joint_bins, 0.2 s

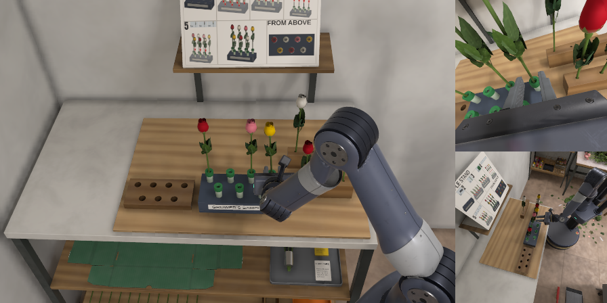R joints -13 45 104 74 -50 -33, 581 -47 956, 66 -60 -45, -67 -74 0, 28. Torso joints 529. Base. Camera -80 624 2014, 55 -42 -72, -65 -76 -5

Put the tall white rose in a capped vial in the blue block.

125 127 130 130 127 128 65 128 128 128 128
